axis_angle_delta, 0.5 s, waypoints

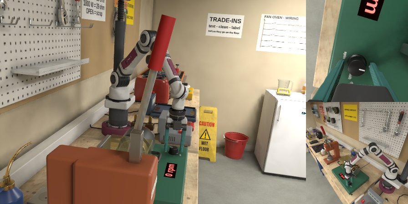R 319 -270 70, 0 0 -100, -98 -18 0, 54. Camera 375 -1343 545, -14 96 -25, 98 16 7

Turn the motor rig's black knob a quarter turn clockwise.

position: 0.0 0.0 0.0; gripper: 1.4
